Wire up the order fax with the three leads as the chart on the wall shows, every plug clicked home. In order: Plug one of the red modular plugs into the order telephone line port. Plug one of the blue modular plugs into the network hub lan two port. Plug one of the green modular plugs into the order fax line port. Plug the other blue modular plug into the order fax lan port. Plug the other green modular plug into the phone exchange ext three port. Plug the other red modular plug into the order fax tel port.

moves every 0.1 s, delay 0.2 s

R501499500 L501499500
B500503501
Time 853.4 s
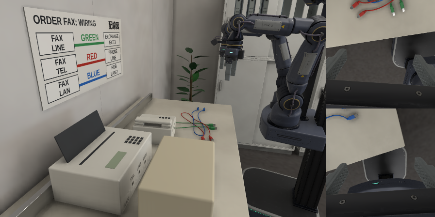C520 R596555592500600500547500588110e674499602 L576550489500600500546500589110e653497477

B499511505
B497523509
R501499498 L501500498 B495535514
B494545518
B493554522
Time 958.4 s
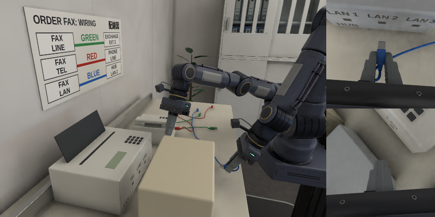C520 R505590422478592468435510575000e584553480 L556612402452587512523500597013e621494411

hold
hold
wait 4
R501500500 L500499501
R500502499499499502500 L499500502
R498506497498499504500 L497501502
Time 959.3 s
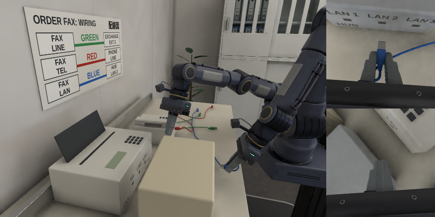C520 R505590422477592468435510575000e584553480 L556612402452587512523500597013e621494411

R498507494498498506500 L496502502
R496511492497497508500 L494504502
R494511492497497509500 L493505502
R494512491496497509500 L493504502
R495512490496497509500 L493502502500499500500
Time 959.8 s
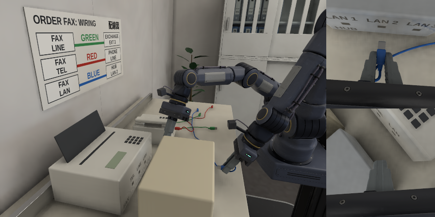C520 R502595419469588463431506572000e589543479 L553614403452587512524500597013e620496403

R496513491497497509500 L493501503
R497512493498498507500 L494500502
R500510496499499504500 L495499502500500501500
R503510499 L496498502
R504508500 L498499501
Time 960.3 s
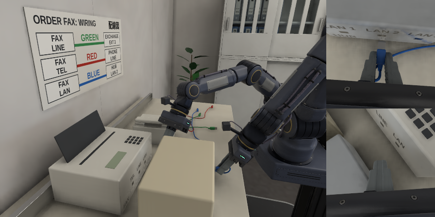C520 R500602414460581458428500569000e591542477 L549615404451587511523500597013e620498395

R504507500 L499499501
R503505500
hold
R502500501
hold
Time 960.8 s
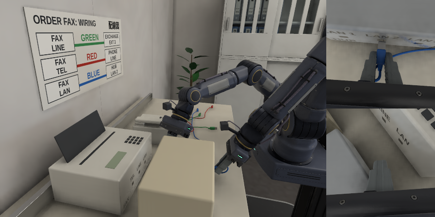C520 R501606414460581458428500569000e591541477 L548615404451586511523500597013e620499394

R501499501
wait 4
L501499500
L500499500
L499500501
R502499500 L498500501
R503499500 L498499501
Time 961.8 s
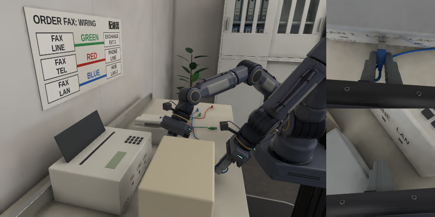C520 R501606414460581458428500569000e591541477 L548615404451586511523500597013e619499393

L499498501
R502498500 L499499501
R502498500 L498499501
L497499501
R502500501 L496499501
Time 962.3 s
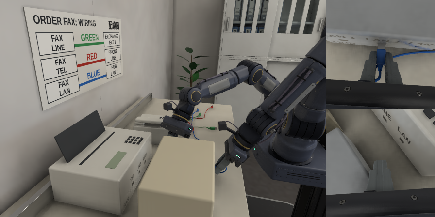C520 R502606414460581458428500569000e592541477 L546615404451587511523500597013e618499393

R502500501 L496499501
L497499501
L497499501
L497499501
L497499501
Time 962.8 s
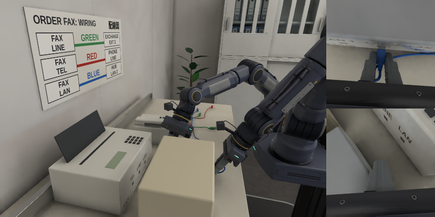C520 R502606414460581458428500569000e592540477 L545615404452587511523500597013e617499393

Le499502494
hold
hold
hold
hold
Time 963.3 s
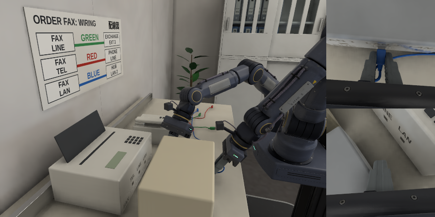C520 R502606414460581458428500569000e592540477 L545615404451587511523500597013e617500392

R502499501 L498499501
hold
R503499500 L497499501
R504499500 L497499501
R505500499 L497499501
R507500499e505498496 L496499501
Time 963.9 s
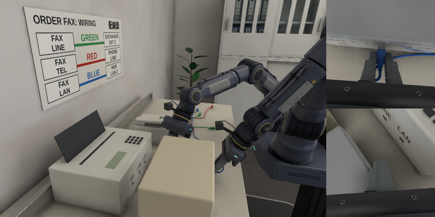C520 R502606414459581458428500569000e592540477 L544615405452587511523500597013e617500392

R508500498 L496499501
L496499501
R509500497 L497499501e497503493
Le498503493
R510501496
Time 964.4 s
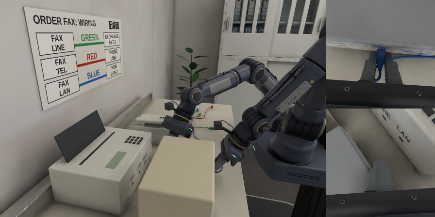C520 R502606414458581458428499570000e593539476 L544615405452587511523500597013e616500391

R510501496 L496499501
hold
R511501496499499498500
hold
hold
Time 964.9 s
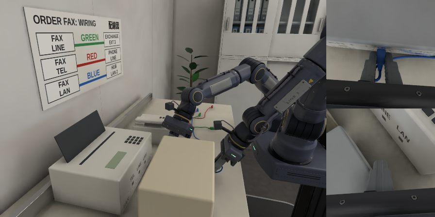C520 R502606414458580458429499570000e594539476 L544615405452587511522500597013e617500391

hold
R510501495 L497499500
R509501495
R506501496 L498499500
R504500497
R500500498 L500499500
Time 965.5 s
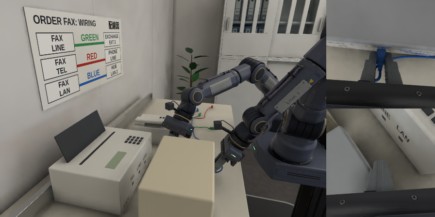C520 R502606414458581458428499570000e593539476 L544615405452587511523500597013e617500391

R497498499 L501499500
R497493502 L502499500
R499486504 L503499499
R502482505 L504499499
R504483504 L505499498
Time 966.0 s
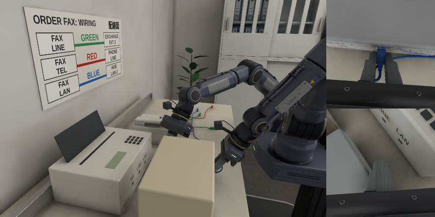C520 R501603414460581457428501569000e592540477 L544615405451586512523500597013e617501390

R503485504 L505499499
R503488504 L505499499
R502491504
R502494503 L504499500
hold
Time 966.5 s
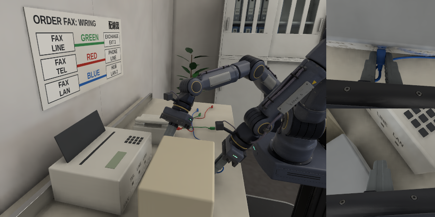C520 R502597416460581457428501569000e594536478 L545615404451586511523500597013e618500390

hold
hold
L502499501
L501499501500500500515
hold
hold
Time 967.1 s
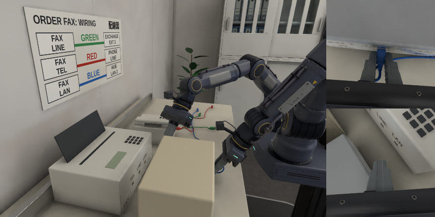C520 R502596416460581457428501569000e594536479 L545615404451586511523500597013e618500390

hold
hold
hold
R503498503501498500500 L502497500
R505497506502496499500 L502495500
R507495509503494499500 L503493499
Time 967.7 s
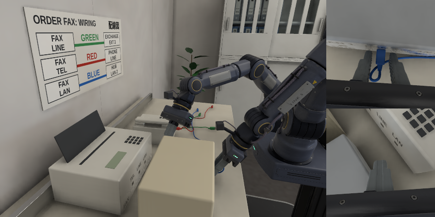C520 R502596416460581457428501569000e594535479 L545615404451586511523500597028e618500390

R509494510504493498500 L503491499e509498504
R509494511504493498507 L504491499
R509494510504493498500 L505492500
R508495509503494498500 L504493501
R507495508503494498500 L504493500e509499501
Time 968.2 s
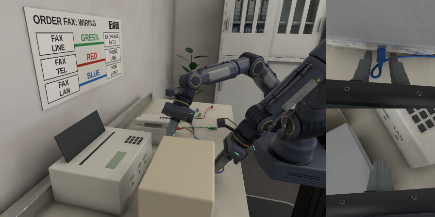C520 R505594421467585458421499561000e593533482 L546612404451586511523500597028e622499393

R506495508503494498500 L504492500e510500499
R507495508503494499500 L504493500
R507495508503495499500 L504492500
R510494512505492498504 L505490500
R514491519507488496500 L506485499
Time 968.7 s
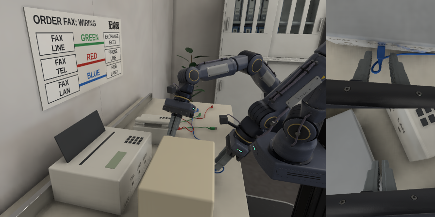C520 R508592425474588460415498552004e593531484 L547609403451586511523500597028e627499392

R517488524509484496503 L508482499
R518487525509483496500 L509481499
R518488525509483495500 L507481502502500498500
R518487526509483495500 L502480507505501496500
R519492527509483497504 L499480512507502494500
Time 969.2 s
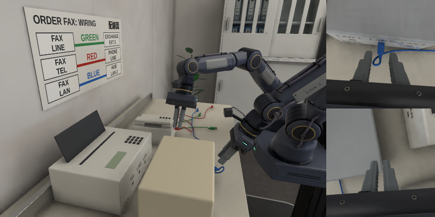C520 R515587435488594468404498529008e593528489 L550601403451586511523500597028e640501389

R523499527507482500500e511481507 L498480515508502494500
R524505526505481501500e516477510 L499480516509502493503
R524507527504480502500e515478512 L499480516509502493500
R523508527504480502504 L498480515509503493500
R523507528505480502500 L498480514508503494500
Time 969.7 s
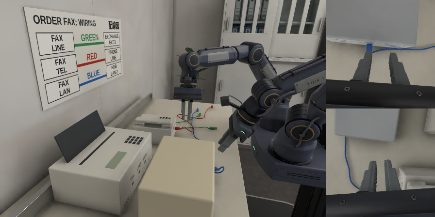C520 R526586448499598478400498497012e598519494 L550591409461589524524484596028e641503386

R523506529505480502500 L498479514509502493500
R522506528505481502500 L498479515509502493500
R522507528505481502504 L498479515509502493500
R522506527504481501500 L498479514508502494500
R523506528504481501500 L498479513508502494500
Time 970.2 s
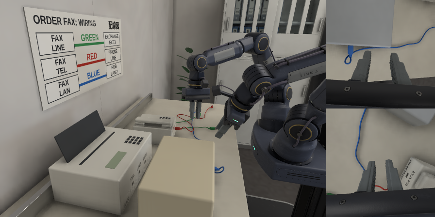C520 R537590462501599486407496463020e605510503 L548581416473588539525467591031e636502387

R523507529505480502500 L498478514509502493500
R523507527505481502504e515488512 L498479514509502493500
R523507526505481502500e515489512 L498479514509502493500
R522506527504481502500e515490514 L498479514509502494503
R521507528504480502500 L499479514509502493500
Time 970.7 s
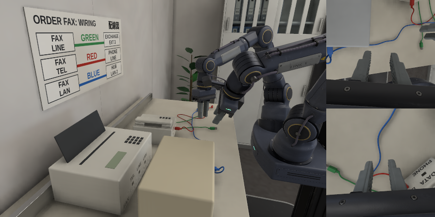C520 R548594476502600494425498433024e613503510 L546571423485583553523451584031e629500390

R520510528504481501500 L499479513508502493500
R519516526502481501500 L498480514508502494500
R518520526501480500503 L498481513508502494500
R518521527500480500500 L499483512508502494500
R519522527500480500500 L499486510506502495500
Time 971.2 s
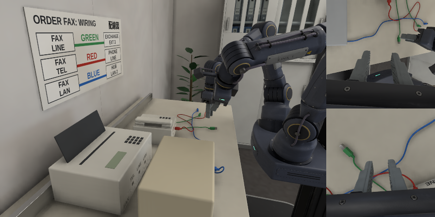C520 R558600490500600500453500412024e618500519 L545560429497576565520436575034e622498396

R519523526500480500500 L500490507504501497500
R519522523500481500503 L501494504
R516518520500483500500
R513513517500487500500 L501498501
R508508511500492500500
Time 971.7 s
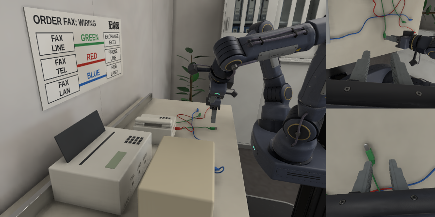C520 R567612502500600500486500401027e618500528 L544555433503570571517430569034e619497398

R505505506500495500500
hold
hold
hold
R501500500
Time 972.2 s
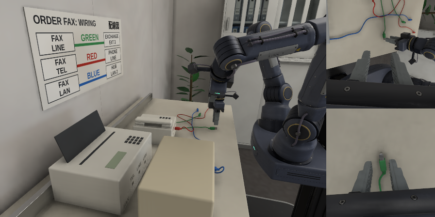C520 R569615506500600500498500400027e618500530 L544555433503570571517430569034e618497399

R502502500500499500497e499499496
R505506500500497500500
R507509499500496501500
R508512500500496500500
R506511500500496500500
R504510501
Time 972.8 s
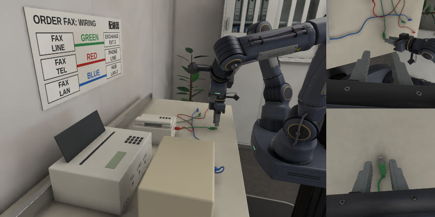C520 R571618506500600500502500400024e617501529 L544555433503570571517430569034e618497399

R502508500
R501505500
R501503499
hold
R501500500
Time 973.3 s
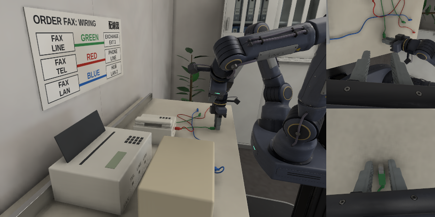C520 R572623506500600500505500400024e614502528 L544555433503570571517430569034e618497399

hold
R501499501500500500476
hold
hold
hold
hold
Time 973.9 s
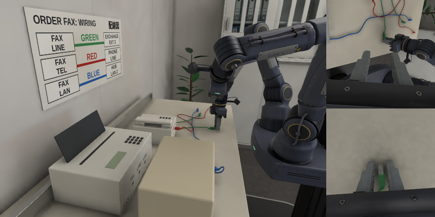C520 R572623506500600501505501400008e614502528 L544555433503570571517430569034e618497399

hold
hold
hold
R500496500499502501500
R499491499499505501500
R497482498500509500500
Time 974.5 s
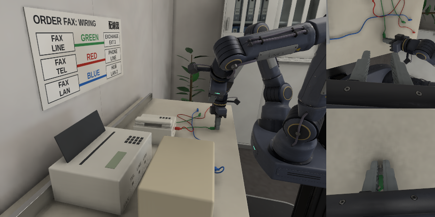C520 R572623506500600500504500400007e614502528 L544555433503570571517430569034e618497399

R495476496500512500500
R493476495500516500500
R493480495500519500500
R492482495500520500500
R492482494500520500500e506497490
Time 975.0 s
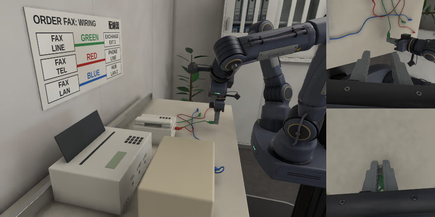C520 R569613504500600500480500402007e620499528 L544555433503570571517430569034e618497399

R493483494500520500500
R493484494500520500500
R493483494500520500500
R493482494500519500500
R493482494500519500500
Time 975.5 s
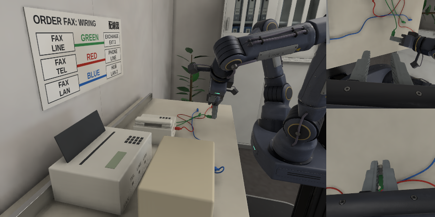C520 R565604501500600500447500415007e623498524 L544555433503570571517430569034e618497399

R492482495500520500500
R492483495500520500500
R493482495500520500500
R493482495500520500500
R493482494500520500500
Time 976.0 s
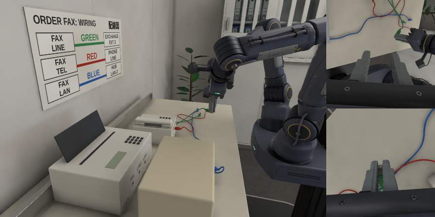C520 R561595498500600500421500439007e624497521 L544555433503570571517430569034e618497399

R493485494500520498500e498502487
R492488494500519497500
R491490493500519496500
R491491493500519495500
R492491494499519495500
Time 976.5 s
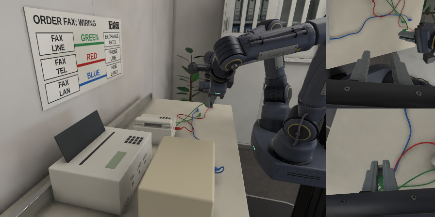C520 R556588494504600500405503470007e623498516 L544555433503570571517430569034e618497399

R492491494499519496500
R491491494499519496500
R490491494500519495500
R490491494500519495500
R491491493499519496500
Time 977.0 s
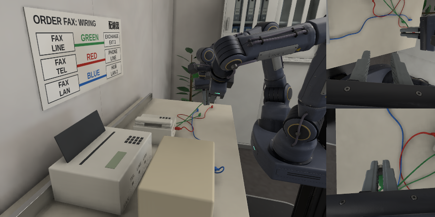C520 R551583490512599496401512504007e617501511 L544555433503570571517430569034e619497398

R491490493499520496500
R492491494499519496500
R495494496500512497500
hold
hold
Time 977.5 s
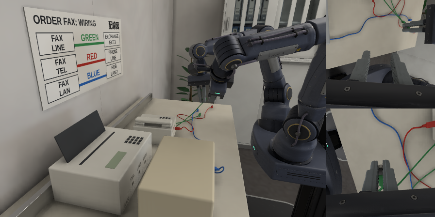C520 R546579487517598491408519533007e612505508 L544555433503570571517430569034e619497398

hold
R497496498499508498500e496504494
R492492494499516496500e491507492
R490490492499519495500
R491491493499519496500
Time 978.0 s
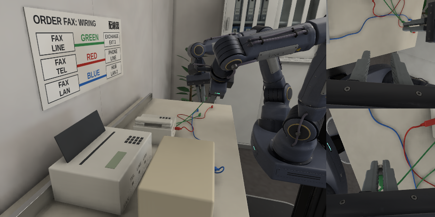C520 R545578486519598488412522543007e610506506 L544555433503570571517430569034e619497398

R493493494497519496500
R495494494495518496500
R496496494493518497500
R497496493492518497500
R497496493492518497500 L501499503
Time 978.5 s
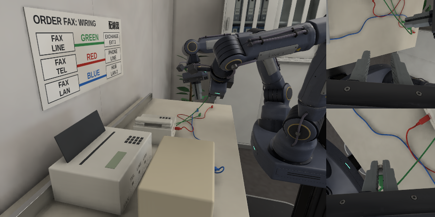C520 R541575482520595476433531567007e606508507 L544555433503570571517430569034e619497398

R497496494491518497500 L500499506
R496496495491518498500 L499498512
R496496495491518498500 L498497516
R496496494492518497500e505497503 L497496520
R496495495492518497500 L496496522
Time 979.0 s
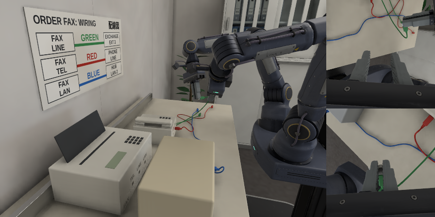C520 R538573478514589456459545579007e607507511 L543555437503570571517430569034e618497399

R496495494491518497500 L496496524
R496496495491518497500 L496496524
R496496495491518498500 L496496524
R496496495492518498500 L496496524
R496496495492518497500 L497498523
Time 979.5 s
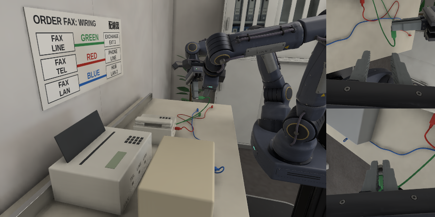C520 R535571475502581441487559580007e610504513 L540553448503570571517430569034e615497402

R495496495492517497500 L498500520
R496497496492515498500 L500505516
R496497496493514498500 L502509513
R498497497495510499500e505497498 L503511512
R499498499497506499500 L503511512
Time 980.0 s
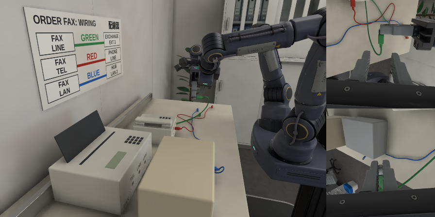C520 R533570473487572432513569571007e615502516 L539555458503570571517430569034e613496404

L503511512
R501499501500501500500 L502510512
L502508510
R501499500 L503508509
L502506506
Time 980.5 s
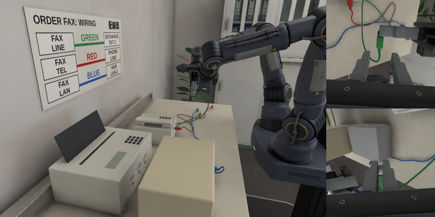C520 R532569472484571431517571569007e616501515 L540560463503570571517430569034e611496406

L502503504
hold
hold
L501499501
hold
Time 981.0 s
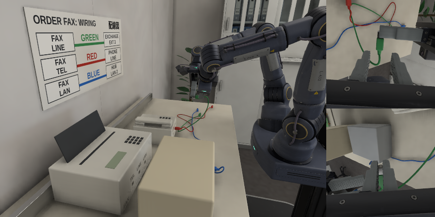C520 R532569472484571431517571569007e616501515 L540562465503570571517430569034e611496407

hold
L501500501
L501501502
L501503503
L500504504500500500497
L500505506
L500505507
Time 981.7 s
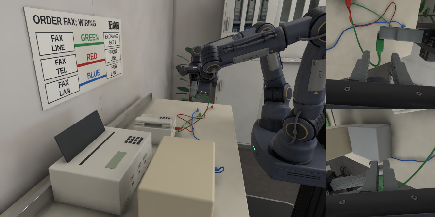C520 R532569472484571431517571569007e616501515 L540564466503570571517430569034e610496408

L500506508500500500496
L500507508500500500497
L500508508
L501507507
L501506506
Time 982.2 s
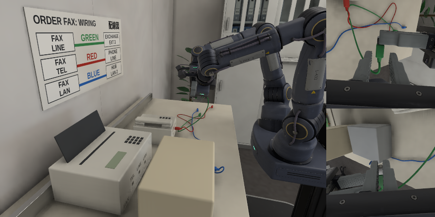C520 R532569472484571431517571569007e616501515 L539567470503570571517430569028e608496410

L500505505e497500508
L500503504
L501501503
L501500501
L501500501
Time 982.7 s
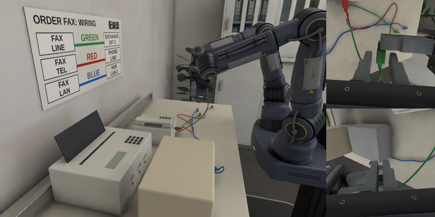C520 R532569472484571431517571569007e616501515 L539570472503570571517430569028e606496413

hold
L501499501500500500472
hold
hold
hold
hold
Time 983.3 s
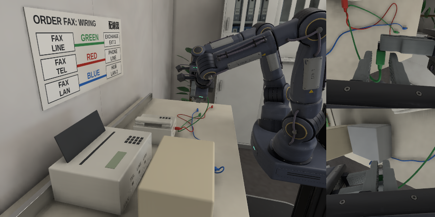C520 R532569472484571431517571569007e616501515 L539570472503570571516429569015e606496413

hold
hold
hold
R501499500500500500521
hold
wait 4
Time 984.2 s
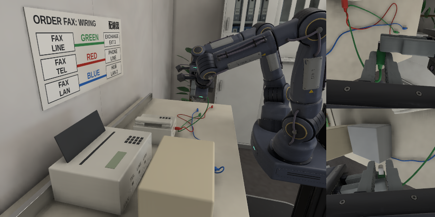C520 R532569472484571431517571569028e616501515 L539570472503570571516429569013e606496413

R501499501
R501498502
R500497504
R499495507
R498493509 L500500498
R498491509 L498501495498500501500
R498491509 L495502489496500501500
